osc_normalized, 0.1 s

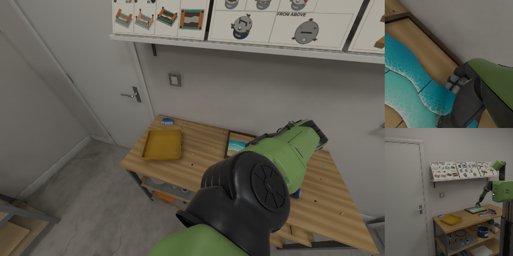R -38 -738 887, -7 17 -98, 45 -87 -18, 51, tips 15 14 124, 24 80 125, 6 80 125, -10 40 66. Base. Head -57 46. Camera 93 -69 1592, 38 -59 -72, -84 -54 0

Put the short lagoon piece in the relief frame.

[0.001, -0.003, 0.016, 0.010, 0.006, -0.001, -0.04, 0.000, 0.000, 0.000, 0.000, 0.000, 0.000, 0.000, 0.000, 0.000, 0.000, 0.000, 0.000, 0.000, 0.000, 0.000, 0.000, 0.000]
